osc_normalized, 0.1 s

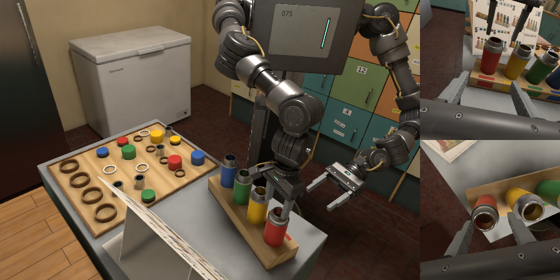R 621 -68 960, 0 0 -100, -84 -55 0, 62. L 544 72 931, 52 -77 -37, -83 -56 0, 74. Base. Camera 1185 -211 1550, -82 -7 -57, -11 99 3

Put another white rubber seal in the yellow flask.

[-0.069, -0.118, 0.018, -0.002, -0.002, 0.013, -0.13, 0.000, 0.000, 0.000, 0.000, 0.000, 0.000, -0.35, 0.000, 0.000, 0.000]
